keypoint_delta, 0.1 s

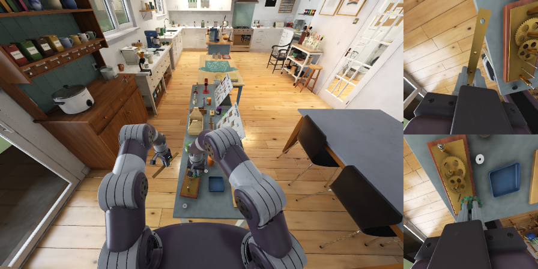R -30 729 417, -1 100 0, 99 0 -16, 11. L -230 745 492, 0 100 0, 83 0 -55, 18. Base. Camera 868, 0 70 72, 100 0 0

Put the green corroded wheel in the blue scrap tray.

R537502497507500499497499501 L500499500491501506509500494 B500500500
